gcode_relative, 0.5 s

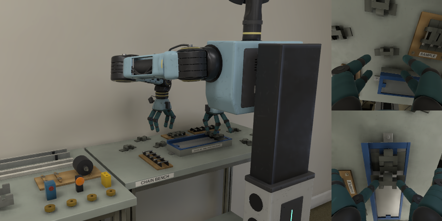R 368 -121 75, 0 0 -100, -100 0 0, 112, tips 19 -92 115, 19 92 115, -19 28 133, -19 -24 134. L 478 97 92, 0 0 -100, 16 -99 0, 61, tips 19 39 131, 19 -39 131, -19 -39 131, -19 39 131. Base. Camera -739 828 483, 83 -51 -22, -52 -85 1

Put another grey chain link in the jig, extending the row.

T1 G91 G1 X-2.4 Y-1.2 Z-1.1 A0.0 B-0.4 C0.5 S111.7
T2 G91 G1 X0.0 Y0.0 Z0.0 A0.0 B0.0 C0.0 S62.0
